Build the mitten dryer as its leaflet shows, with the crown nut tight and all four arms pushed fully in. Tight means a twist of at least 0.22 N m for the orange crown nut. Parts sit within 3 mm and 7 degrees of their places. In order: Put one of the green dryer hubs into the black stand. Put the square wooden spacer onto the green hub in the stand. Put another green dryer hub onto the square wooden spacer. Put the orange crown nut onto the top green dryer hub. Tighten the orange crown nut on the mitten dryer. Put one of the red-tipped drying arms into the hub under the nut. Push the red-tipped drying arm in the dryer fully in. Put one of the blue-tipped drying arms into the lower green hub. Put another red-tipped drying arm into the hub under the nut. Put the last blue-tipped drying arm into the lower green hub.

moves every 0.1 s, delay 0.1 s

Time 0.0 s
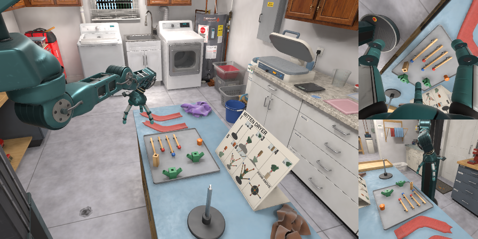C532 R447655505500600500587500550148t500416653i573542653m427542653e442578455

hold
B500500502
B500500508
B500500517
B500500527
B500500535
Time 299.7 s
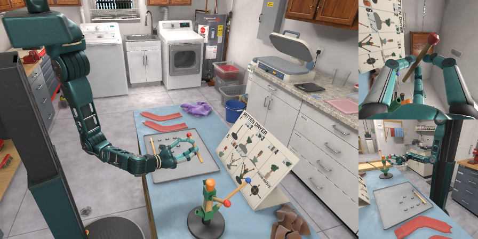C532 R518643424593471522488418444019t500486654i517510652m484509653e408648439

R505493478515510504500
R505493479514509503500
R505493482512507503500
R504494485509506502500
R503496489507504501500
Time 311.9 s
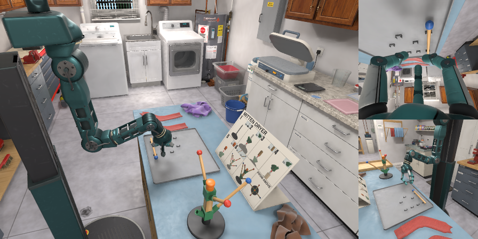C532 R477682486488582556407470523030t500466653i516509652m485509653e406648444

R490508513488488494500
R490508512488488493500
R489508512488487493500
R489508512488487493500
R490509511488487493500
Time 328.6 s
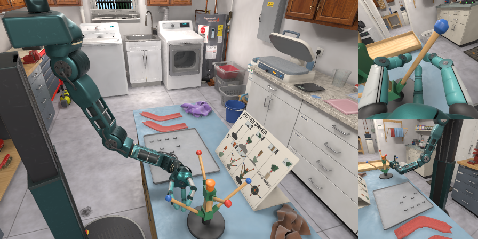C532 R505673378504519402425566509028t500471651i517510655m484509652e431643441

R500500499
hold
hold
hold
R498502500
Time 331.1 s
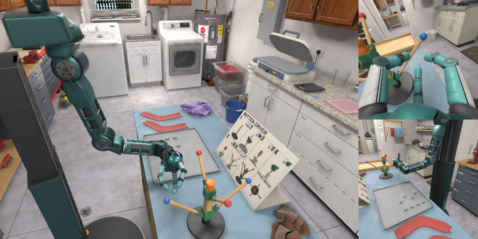C532 R496665393504519402425566509049t500466653i528516653m472516653e418647445

R498497503t500482500i517510500m483510500
R498496504t500482500i517510500m483510500
R498495504t500482500i517510500m483510500
R498495504t500482500i517510500m483510500
R497495504t500482500i517510500m483510500
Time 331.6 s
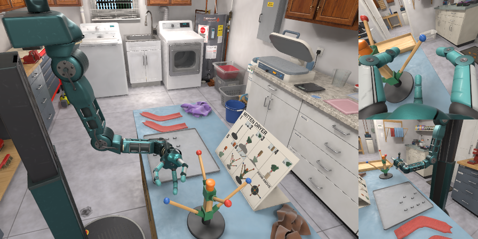C532 R495663395504519402425566510106t500438653i553530653m447531653e416647445

R497495505t500483499i517510499m484510499
R498496505t500484500i516509499m484509499
R499496505t500488500i512507499m488507499
R498496505
R498495505t500495500i503502500m497502500
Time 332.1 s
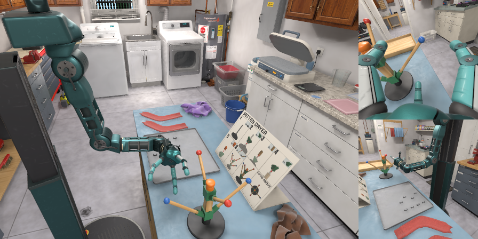C532 R494661398504519402425566510148t500418653i572542652m428542652e415647445

R498495504t500496499
R498495504t500498499
R498496504
R498496505
R498496504
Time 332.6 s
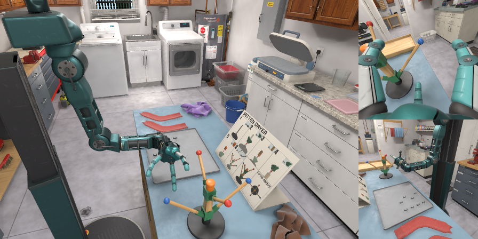C532 R493658400504519402425566510148t500416652i573542652m427542652e413647446

R498495504
R498495504
R499496505
R499496504
R498495504
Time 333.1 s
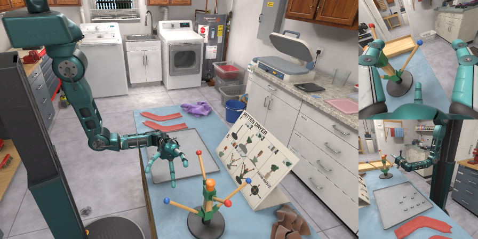C532 R492656402504519402425566509148t500416652i573542652m427542652e413648446

R498495504
R498495504
R498495504
R498496505
R498496505
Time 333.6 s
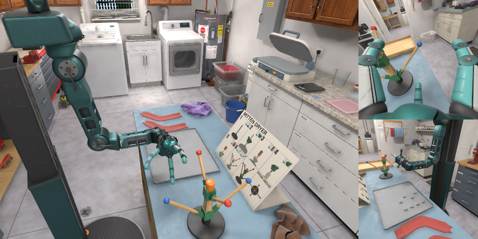C532 R491653405504519402425566509148t500416652i573542652m427542652e412648446

R498496505
R498496505
R498495504
R498495504
R499495505
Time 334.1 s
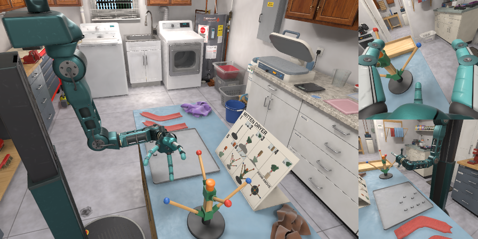C532 R490651407504519402425566510148t500416652i573542652m427542652e411648446

R499496505
R499496505
R498496504
R498497504
R499498503
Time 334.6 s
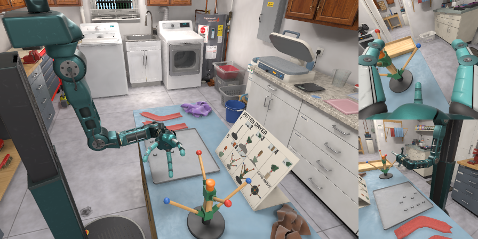C532 R489649410504519402425566510148t500416652i573542652m427542652e411648446

R499498503
hold
hold
hold
hold
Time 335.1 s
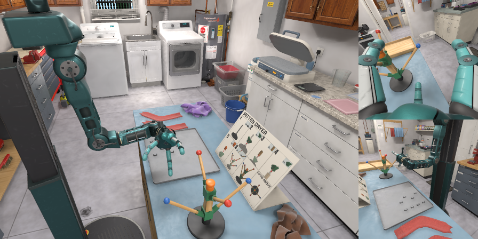C532 R489649410504519402425566509148t500416652i573542652m427542652e411648446

hold
hold
hold
hold
hold
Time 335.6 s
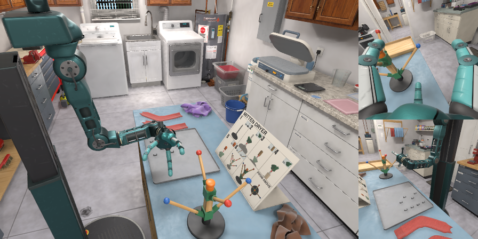C532 R489649410504519402425566509148t500416652i573542652m427542652e411648446

done
